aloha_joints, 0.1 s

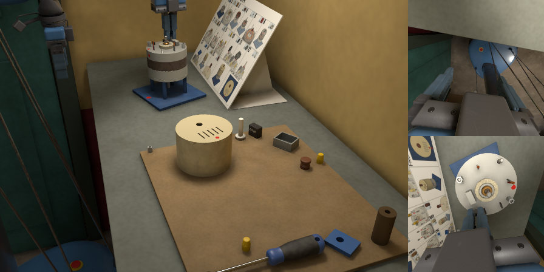R joints -50 53 35 0 -88 131, 485 261 1028, -1 0 -100, -99 -14 1, 9. L joints -3 -47 140 0 -93 3, 161 211 977, 0 0 -100, 0 -100 0, 94. Torso joints 830. Base. Camera 246 -959 1406, 23 83 -51, 96 -28 -1
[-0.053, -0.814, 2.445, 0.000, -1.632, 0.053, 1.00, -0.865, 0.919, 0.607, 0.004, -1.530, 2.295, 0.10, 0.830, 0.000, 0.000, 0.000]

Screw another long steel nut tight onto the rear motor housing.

[-0.053, -0.813, 2.445, 0.000, -1.633, 0.053, 1.00, -0.863, 0.918, 0.608, 0.006, -1.527, 2.742, 0.00, 0.830, 0.000, 0.000, 0.000]
